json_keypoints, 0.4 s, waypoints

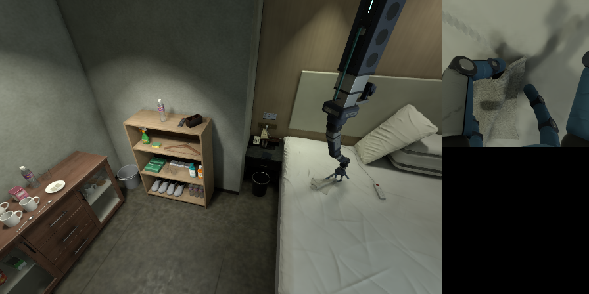R 361 4 23, 0 0 -100, -37 -93 0, 42, tips 0 -29 147, 114 0 130, 0 29 147, -110 0 133. Base. Camera -1298 -918 1529, 29 75 -60, 93 -37 0
{"arm": {"points": [360.5, 3.7, 142.7, 372.3, 32.8, 22.8, 349.3, -24.9, 22.6], "thumb": [0.0, -28.9, 146.6], "index": [113.6, 0.0, 130.1], "middle": [-0.4, 29.2, 146.7], "ring": [-110.3, -0.1, 133.0]}, "base": [0.0, 0.0, 0.000]}

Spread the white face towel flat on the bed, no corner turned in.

{"arm": {"points": [359.2, 5.3, 164.4, 371.1, 33.3, 44.3, 348.4, -23.5, 44.4], "thumb": [0.0, -28.3, 146.4], "index": [115.0, 0.0, 128.9], "middle": [-0.4, 28.7, 146.4], "ring": [-114.4, -0.1, 129.0]}, "base": [-0.3, 0.2, 0.000]}
